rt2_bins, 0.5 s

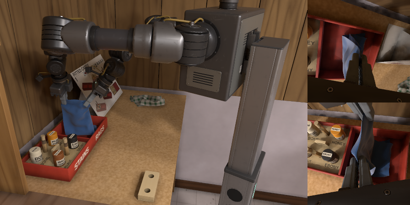R 572 211 194, 45 45 -77, 71 -70 0, 4. L 664 256 196, 22 -23 -95, 37 -88 30, 4. Base. Camera -226 920 683, 48 -77 -42, -84 -54 3

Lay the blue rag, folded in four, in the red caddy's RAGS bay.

0 115 162 79 136 121 128 240 115 163 79 128 128 128 255 128 128 128
